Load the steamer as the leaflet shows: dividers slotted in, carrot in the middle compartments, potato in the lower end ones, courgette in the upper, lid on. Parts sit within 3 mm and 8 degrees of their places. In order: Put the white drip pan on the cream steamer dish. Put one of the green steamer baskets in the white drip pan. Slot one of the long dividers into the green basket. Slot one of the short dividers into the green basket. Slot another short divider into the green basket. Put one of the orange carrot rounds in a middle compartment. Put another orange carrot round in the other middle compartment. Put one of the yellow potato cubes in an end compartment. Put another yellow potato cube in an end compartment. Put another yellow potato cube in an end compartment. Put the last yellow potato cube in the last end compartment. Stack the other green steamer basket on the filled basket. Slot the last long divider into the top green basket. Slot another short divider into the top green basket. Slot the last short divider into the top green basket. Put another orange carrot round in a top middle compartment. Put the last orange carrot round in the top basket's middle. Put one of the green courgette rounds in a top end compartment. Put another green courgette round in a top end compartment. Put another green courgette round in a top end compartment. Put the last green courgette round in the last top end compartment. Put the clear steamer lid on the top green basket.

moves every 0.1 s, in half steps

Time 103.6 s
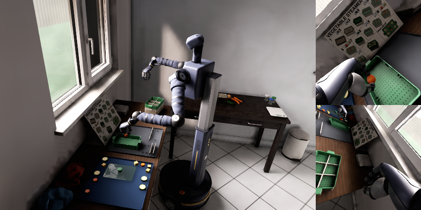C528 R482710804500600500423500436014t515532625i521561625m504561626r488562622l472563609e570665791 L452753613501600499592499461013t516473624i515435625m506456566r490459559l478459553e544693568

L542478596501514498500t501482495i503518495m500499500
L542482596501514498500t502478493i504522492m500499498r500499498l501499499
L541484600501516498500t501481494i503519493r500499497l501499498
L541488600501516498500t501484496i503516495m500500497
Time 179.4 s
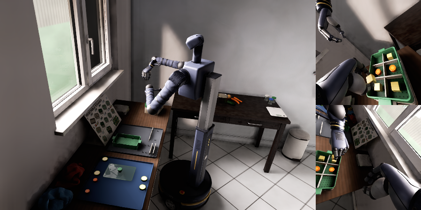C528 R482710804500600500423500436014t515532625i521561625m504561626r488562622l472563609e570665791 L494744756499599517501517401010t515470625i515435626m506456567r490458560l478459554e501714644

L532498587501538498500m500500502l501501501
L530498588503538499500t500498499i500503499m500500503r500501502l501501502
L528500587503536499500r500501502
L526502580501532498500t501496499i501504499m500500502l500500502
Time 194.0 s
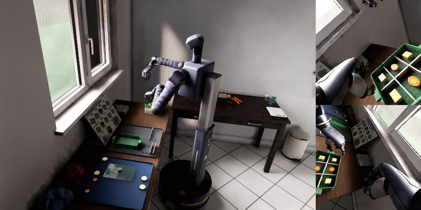C528 R482710804500600500423500436014t515532625i521561625m504561626r488562622l472563609e570665791 L490745747487599507586514451029t516477623i515410627m506457573r490460565l479461558e510717652

L531514584505474510500t500501501m500500502e539484597
L523520558504482508500t499500500i500502499m500500501e515478568
L513520532503490505500i500505500e496480539
L503514511t500498500i500505500e488486517
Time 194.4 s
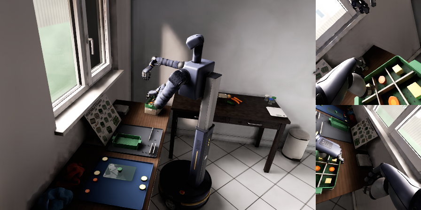C528 R482710805500600500423500436014t515532625i521561625m504561626r488562622l472563609e570665791 L495749761480598507591521465032t515479624i515409625m506457574r490460566l479461559e514713668

L501504504i500506500e487490508
Li499505500e486492504
Lt500499500i500505500
L500500500t500498500i500505500
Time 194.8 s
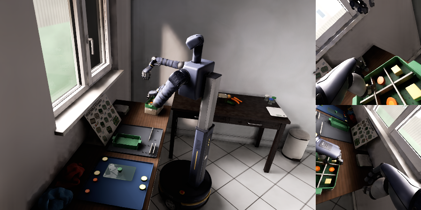C528 R482710804500600500423500436014t515532625i521561625m504561626r488562622l472563609e570665791 L495750762480598508591521465027t515478624i515415625m506457574r490460566l479461559e512711670

Li500505500
Lt500498500i500505500
Lt500498500i500505500
Lt500497500i500505500
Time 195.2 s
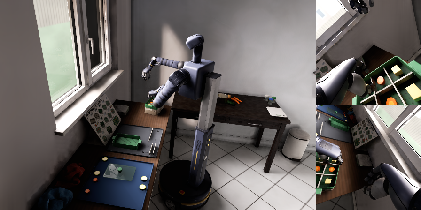C528 R482710804500600500423500436014t515532625i521561625m504561626r488562622l472563609e570665791 L495750762480598508591521465022t515476624i515421625m506457574r490460566l479461559e512711669

Li500505500
Lt500497500i500505500
Lt500497500i500505500
Lt500497500i500505500
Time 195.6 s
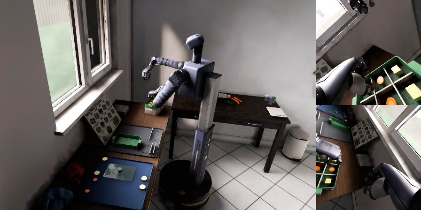C528 R482710804500600500423500436014t515532625i521561625m504561626r488562622l472563609e570665791 L495750762480598508591521465016t515472624i515427625m506457574r490460566l479461559e512711669

Lt500497500i500505500
Lt500496500i500505500
Li500505500
Lt500497500i500505500
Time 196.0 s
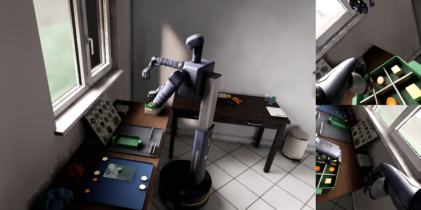C528 R482710804500600500423500436014t515532625i521561625m504561626r488562622l472563609e570665791 L495750762480598508591521465009t515468624i515433625m506457574r490460566l479461559e512711669

Lt500496500i500505500
Li500505500
Lt499496500i500505500
Li500505500
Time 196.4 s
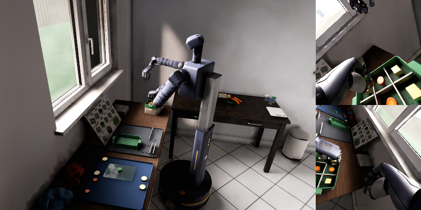C528 R482710804500600500423500436014t515532625i521561625m504561626r488562622l472563609e570665791 L495750762480598508591521465002t515464624i515439626m506457574r490460566l479461559e512711669

Li501505500
Lt502485495i503515495m500500498r500500498l500500499
L500508500t500498499i500503499m500499500r499500500l500501500e493494502
L498518499t501489496i501511496m500500498r500500498l500500499e489494503
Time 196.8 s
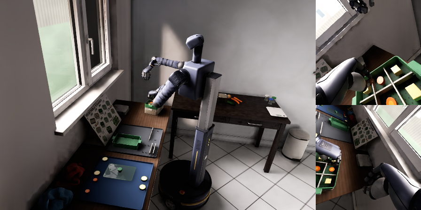C528 R482710804500600500423500436014t515532625i521561625m504561626r488562622l472563609e570665791 L495750762481598508591521465000t515458623i517447624m506457573r490460565l479461559e511711670

L498526499t500502501i499498501m500500501r500500501l500500501e491496501
L501528498t501493498i501507498m500500499r500500499l500500499e495496503
L500524500t500504501i499497501e494494504
L500518500m500500501r500500501l500500501e494494504
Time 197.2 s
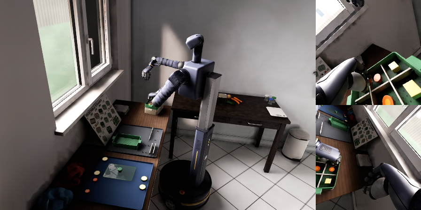C528 R482710804500600500423500436014t515532625i521561625m504561626r488562622l472563609e570665791 L495756762480598508591521465000t515459623i517447625m506456573r490460565l479461559e510710670

L500512500500498500500r500500501l500500501e492494504
L500506500e490494505
L500504500e488492504
Le489492503
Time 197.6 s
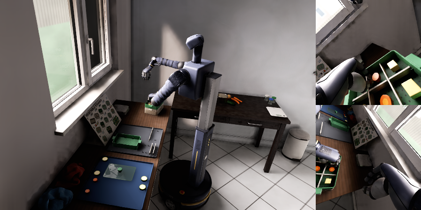C528 R482710804500600500423500436014t515532625i521561625m504561626r488562622l472563609e570665791 L495758762480598507592521466000t515462624i516444625m506457574r490460566l478461560e508708671

hold
hold
L502500501e495494503
L501500503e492490506
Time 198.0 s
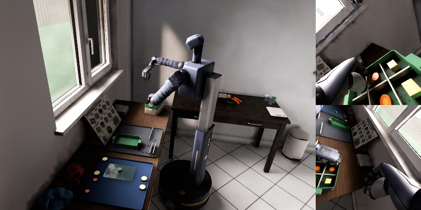C528 R482710804500600500423500436014t515532625i521561625m504561626r488562622l472563609e570665791 L495758762480598507592521466000t515462624i516444625m506457574r490460566l478461560e506707672

Le491490508
L501500503
L501500503
hold
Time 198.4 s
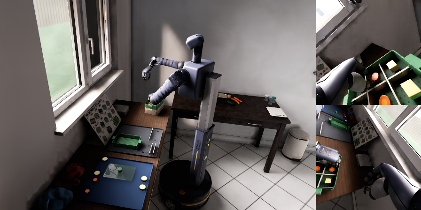C528 R482710804500600500423500436014t515532625i521561625m504561626r488562622l472563609e570665791 L495758763480598507592521466000t515462624i516444625m506457574r490460566l478461560e506706673

hold
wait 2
L501498498
L499494497
L499476497e485492499
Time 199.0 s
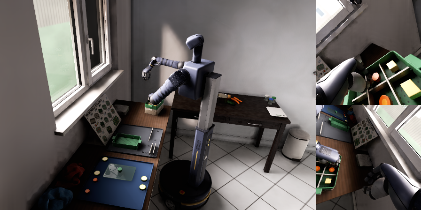C528 R482710804500600500423500436014t515532625i521561625m504561626r488562622l472563609e570665791 L495758763480598507592521466000t515462624i516444625m506457574r490460566l478461560e505706673

L500458500501500498500e480486502
L509450503500502494500
L522456503500504487500
L540474507499506477500
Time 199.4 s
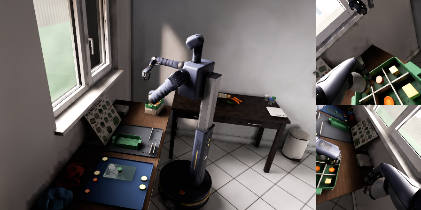C528 R482710804500600500423500436014t515532625i521561625m504561626r488562622l472563609e570665791 L498748763485599508592517464000t515462624i516444625m506457574r490460566l478461560e502704673

L553492511500506468500
L558502511502506469500e509502505
L554506509501504471500e496492507
L538510506501504479500e491490508
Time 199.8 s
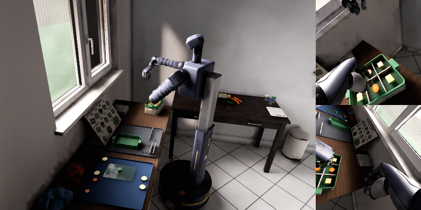C528 R482710804500600500423500436014t515532625i521561625m504561626r488562622l472563609e570665791 L510748765508599509592496461000t515462624i516444625m506457574r490460566l478461560e503704674

L522512505500502487500e494492506
L509508503500500494500e492492504
L504504499e492492504
L503502499e494494500
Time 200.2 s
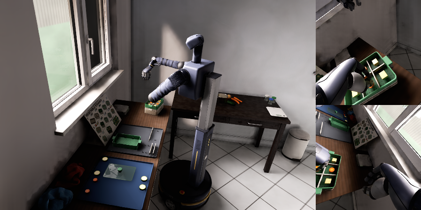C528 R482710804500600500423500436014t515532625i521561625m504561626r488562622l472563609e570665791 L514750766514599509591490460000t515462624i516444625m506457574r490460566l478461560e502702675

L502498501501500498500
hold
hold
hold
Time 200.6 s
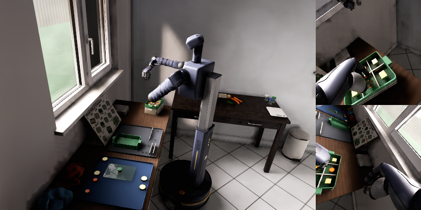C528 R482710804500600500423500436014t515532625i521561625m504561626r488562622l472563609e570665791 L514750766515598509591490460000t515462624i516444625m506457574r490460566l478461560e501702675

L500512500
L502524501e497496501
L502528501500502500500e494492504
L500526500e496494505
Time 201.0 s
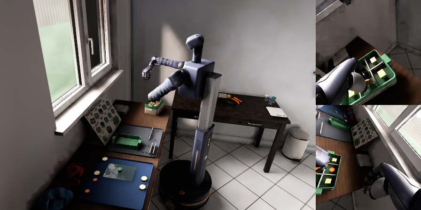C528 R482710804500600500423500436014t515532625i521561625m504561626r488562622l472563609e570665791 L514755766515599509591490459000t515462624i516444625m506457574r490460566l478461560e501701676

L502524501e498496506
L502520501e498496506
L500512500e496492507
Le494490506
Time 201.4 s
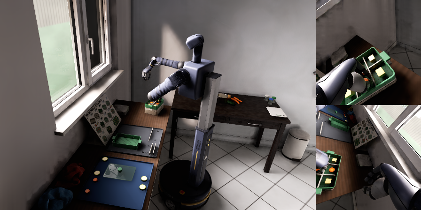C528 R482710804500600500423500436014t515532625i521561625m504561626r488562622l472563609e570665791 L514758766515598509591490459000t515462624i516444625m506457574r490460566l478461560e500700677

hold
hold
hold
L499500497
hold
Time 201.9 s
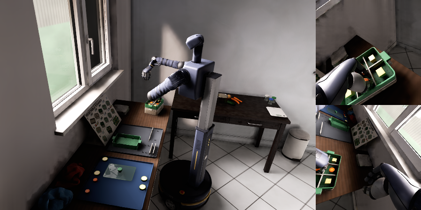C528 R482710804500600500423500436014t515532625i521561625m504561626r488562622l472563609e570665791 L514758766515598509591490459000t515462624i516444625m506457574r490460566l478461560e500699677

L497500497
L497500497
L497500495
hold
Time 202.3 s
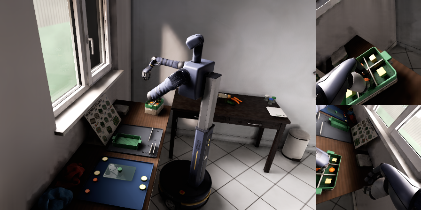C528 R482710804500600500423500436014t515532625i521561625m504561626r488562622l472563609e570665791 L514758766515598509591490459000t515462624i516444625m506457574r490460566l478461560e499699676

L499500497
hold
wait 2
L500502500
hold
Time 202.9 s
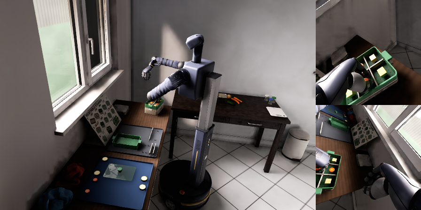C528 R482710804500600500423500436014t515532625i521561625m504561626r488562622l472563609e570665791 L513758765515598509591490459000t515462624i516444625m506457574r490460566l478461560e499699676

hold
hold
L499498497
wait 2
L501500498
hold
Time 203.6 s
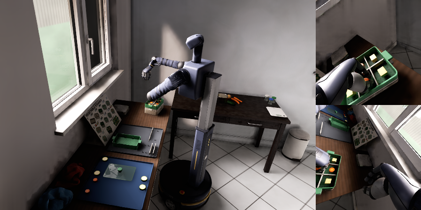C528 R482710804500600500423500436014t515532625i521561625m504561626r488562622l472563609e570665791 L513758765515598509591490459000t515462624i516444625m506457574r490460566l478461560e499699675

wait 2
L500498500
L499492502
L501474503
L500458500
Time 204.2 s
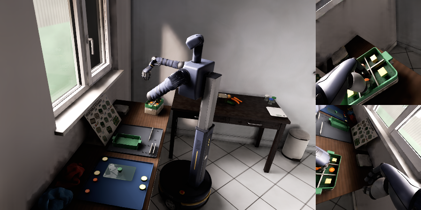C528 R482710804500600500423500436014t515532625i521561625m504561626r488562622l472563609e570665791 L514756765515598509591490459000t515462624i516444625m506457574r490460566l478461560e498699676

L492450487498504499500
L487450468496508499500e459482478
L475462441496516501500e444482452
L465474421496524501500e437484424
